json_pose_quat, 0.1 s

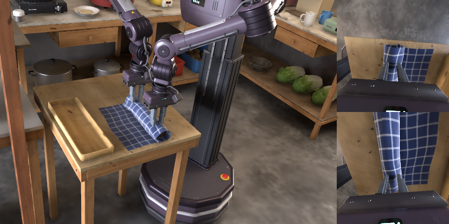R 421 -67 58, 0 0 -100, 94 -35 0, 23. L 479 88 58, 0 0 -100, 94 -34 0, 23. Camera 1340 706 774, -70 -47 -54, -61 78 12
{"right": {"position": [0.421, -0.067, 0.058], "rotation": [0.000, -0.820, -0.572, 0.001], "gripper": 0.023}, "left": {"position": [0.479, 0.088, 0.058], "rotation": [0.002, 0.819, 0.574, 0.000], "gripper": 0.023}}

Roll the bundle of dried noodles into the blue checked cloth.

{"right": {"position": [0.426, -0.068, 0.057]}, "left": {"position": [0.484, 0.087, 0.056]}}
